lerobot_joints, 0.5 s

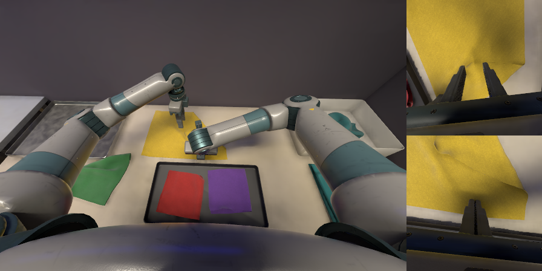R joints 70 13 -104 120 -133 91 -68, 459 20 17, 31 0 -95, -1 -100 0, 2. L joints 59 26 -62 99 64 -106 148, 601 127 87, 0 0 -100, 100 -8 0, 40. Torso joints 749. Base. Camera 128 3 662, 56 2 -83, 3 -100 0
{"right_j1.pos": 69.8, "right_j2.pos": 12.8, "right_j3.pos": -103.9, "right_j4.pos": 120.0, "right_j5.pos": -133.4, "right_j6.pos": 91.3, "right_j7.pos": -68.2, "right_grip.pos": 2, "left_j1.pos": 59.0, "left_j2.pos": 26.2, "left_j3.pos": -62.3, "left_j4.pos": 98.9, "left_j5.pos": 63.6, "left_j6.pos": -105.6, "left_j7.pos": 147.6, "left_grip.pos": 31, "t1.pos": 748.6, "forward.pos": 0.0, "left.pos": 0.0, "turn_left.pos": 0.0}

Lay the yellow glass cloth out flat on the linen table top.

{"right_j1.pos": 75.2, "right_j2.pos": 21.8, "right_j3.pos": -98.5, "right_j4.pos": 128.2, "right_j5.pos": -121.0, "right_j6.pos": 91.7, "right_j7.pos": -71.3, "right_grip.pos": 13, "left_j1.pos": 59.0, "left_j2.pos": 26.1, "left_j3.pos": -62.3, "left_j4.pos": 98.9, "left_j5.pos": 63.6, "left_j6.pos": -105.7, "left_j7.pos": 147.7, "left_grip.pos": 31, "t1.pos": 748.7, "forward.pos": 0.0, "left.pos": 0.0, "turn_left.pos": 0.0}
